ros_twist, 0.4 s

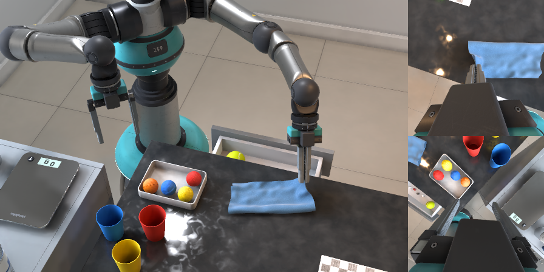R 424 -247 941, 19 -2 -98, -14 -99 0, 80. L 667 154 797, 44 -21 -87, -37 -93 4, 3. Camera 1386 -457 1923, -63 29 -72, 45 89 -3

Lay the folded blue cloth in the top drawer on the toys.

right_twist: {linear: {x: 0.000, y: 0.000, z: 0.000}, angular: {x: 0.00, y: 0.00, z: 0.00}}
right_gripper: {position: 0.080}
left_twist: {linear: {x: -0.006, y: -0.010, z: 0.052}, angular: {x: 0.00, y: 0.00, z: 0.00}}
left_gripper: {position: 0.003}
